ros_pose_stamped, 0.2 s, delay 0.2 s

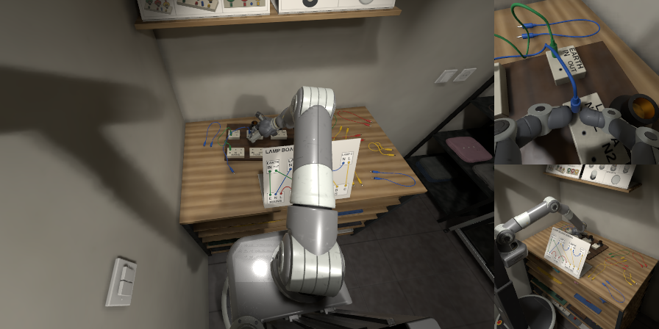R 789 -3 53, 38 63 -68, 85 -52 0, 8, tips 0 -18 158, 30 126 155, 0 14 160, -30 126 156. Base. Head -9 55. Camera 11 145 876, 56 -9 -82, -16 -99 0
pose: {position: {x: 0.7888, y: -0.0030, z: 0.0528}, orientation: {x: -0.799, y: -0.449, z: -0.349, w: 0.195}}
gripper: {position: 0.0084}
thumb: {thumb_x: 0.0000, thumb_y: -0.0177, thumb_z: 0.1577}
index: {index_x: 0.0303, index_y: 0.1263, index_z: 0.1554}
middle: {middle_x: 0.0000, middle_y: 0.0140, middle_z: 0.1601}
ring: {ring_x: -0.0303, ring_y: 0.1262, ring_z: 0.1555}
base: {forward: 0.0000, left: 0.0000, turn_left: 0.000}
head: {pan: -0.163, tilt: 0.961}

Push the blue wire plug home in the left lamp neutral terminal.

pose: {position: {x: 0.7898, y: -0.0019, z: 0.0584}, orientation: {x: -0.796, y: -0.447, z: -0.356, w: 0.200}}
gripper: {position: 0.0114}
thumb: {thumb_x: 0.0000, thumb_y: -0.0184, thumb_z: 0.1576}
index: {index_x: 0.0303, index_y: 0.1252, index_z: 0.1564}
middle: {middle_x: 0.0000, middle_y: 0.0157, middle_z: 0.1601}
ring: {ring_x: -0.0303, ring_y: 0.1256, ring_z: 0.1560}
base: {forward: 0.0001, left: 0.0000, turn_left: 0.000}
